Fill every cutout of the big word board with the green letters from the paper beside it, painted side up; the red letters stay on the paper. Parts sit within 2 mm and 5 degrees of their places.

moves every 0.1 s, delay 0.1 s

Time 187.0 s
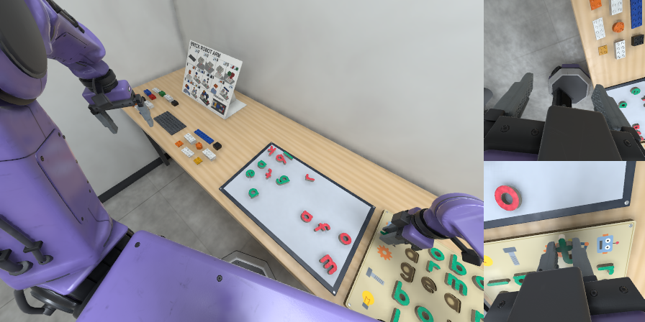C554 R626640271499600501576500565025e628594187 L422587344500600500596500527094e461505275

R579501466498547499500e485516480
R578501465499547499500e488510485
R577500464499546499500e492505489
R576500462499546499500e495502492
R575500460499546499500e498499496
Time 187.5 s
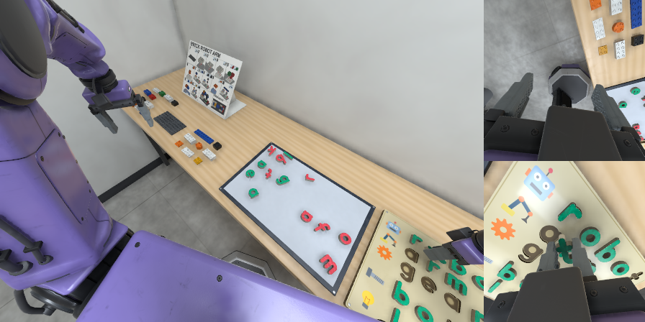C554 R655640258499600501599501510025e624599181 L422587344500600500596500527094e461505275

R574501459499546499500e501497499
R573501458499547499500e503495502
R569503458499545499500e505494505
R564504460499542499500e506493507
R554507465499536499500
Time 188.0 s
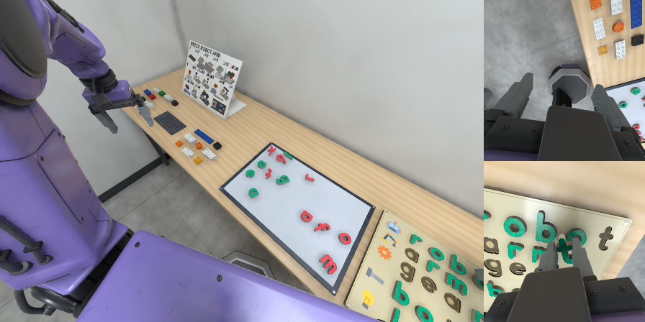C554 R681641242499600501588501453025e625597181 L422587344500600500596500527094e461505275

R542508471499529499500
R529511480500520499500
R517514488
R508514494
R503510498
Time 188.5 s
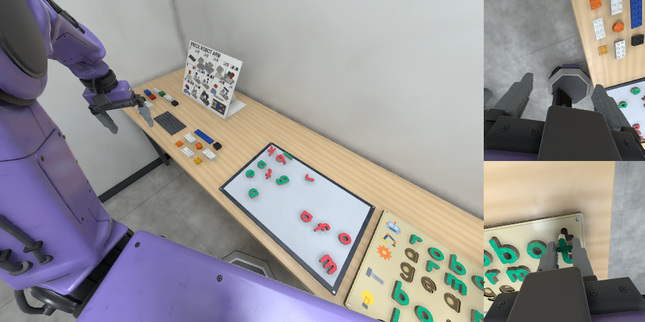C554 R692646235499600501573501431025e626596183 L422587344500600500596500527094e461505275

hold
hold
hold
hold
R500502501500501500492
R500505501
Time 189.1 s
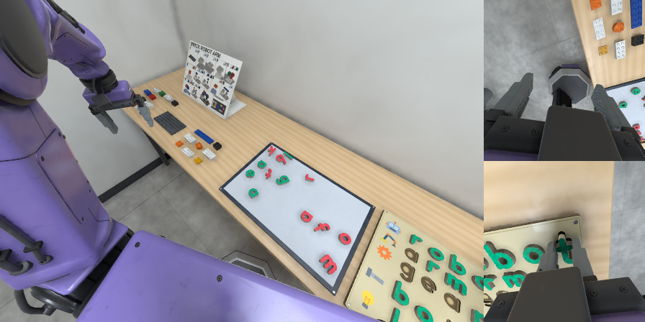C554 R692647234500600500572500431025e626596183 L422587344500600500596500527094e461505275

R500508501
R500509500
R500508500
hold
hold
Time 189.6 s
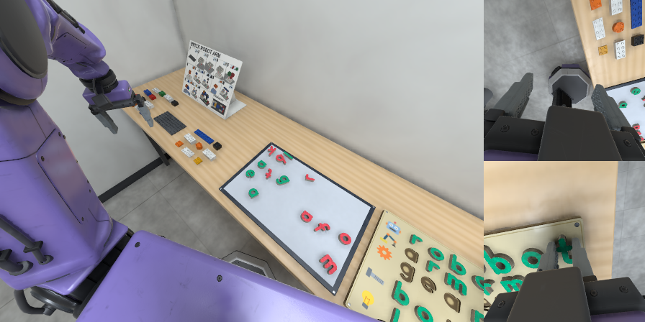C554 R693650235500600500572500430025e626596183 L422587344500600500596500527094e461505275

hold
hold
R500501500500500500514
R500501500500500500506
hold
hold
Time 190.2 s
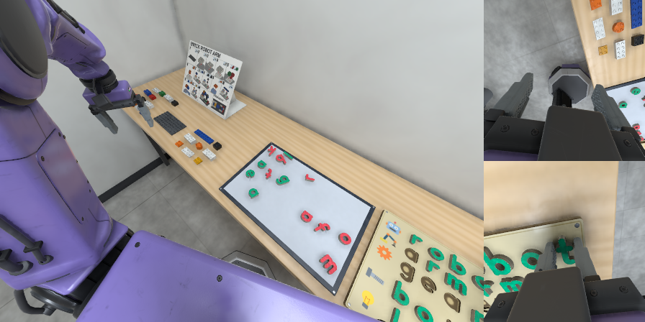C554 R692650235500600500572500430031e626596183 L422587344500600500596500527094e461505275

R500495500e500502501
R500487500e501500501
R496481502e500499499
R489479505500501500500e498500496
R476481510
R461483517500502500500
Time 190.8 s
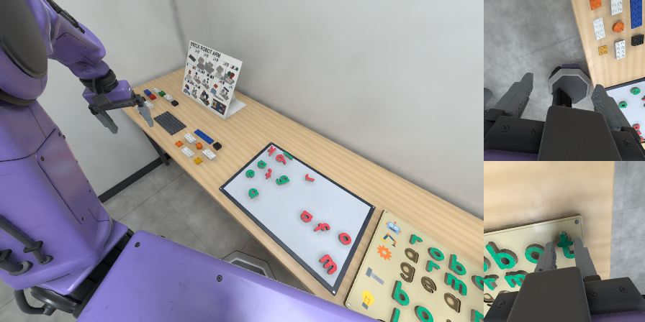C554 R691645236500600500571500430031e625596182 L422587344500600500596500527094e461505275

R446486524500503500500
R433489530500504500500e490502484
R424494534499504501513e491502486
R419497536499504501500e494499489
R417499537500504501500e498495494
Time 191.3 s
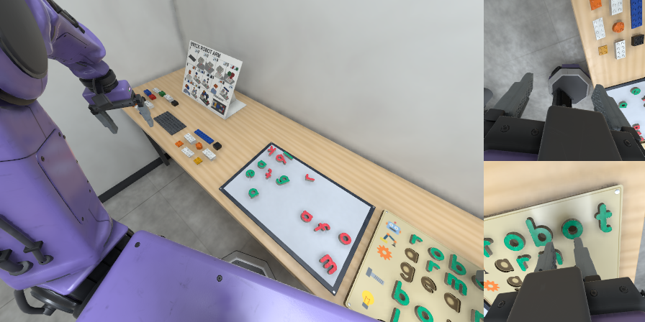C554 R670640246501600500568499427044e622597177 L422587344500600500596500527094e461505275

R416500537500504501500e503491499
R416500537500504501500e508487505
R415500537500504502500e514483513
R415500536500504502500
R415501536500504502500
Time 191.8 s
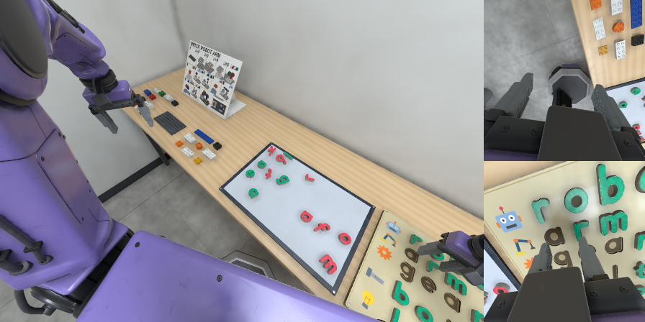C554 R639640260501600500564499423044e625592179 L422587344500600500596500527094e461505275

R416500536501504501500
R416501536501504501500
R416500536501504501500
R416501536500504502500
R416500536500504502500
